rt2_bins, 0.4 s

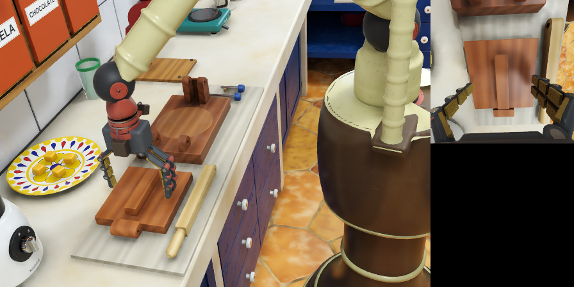R 450 511 58, 0 0 -100, -98 -21 0, 132. Camera -206 1177 800, 45 -68 -58, -87 -48 -11

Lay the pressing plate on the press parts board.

0 126 128 155 128 128 128 0
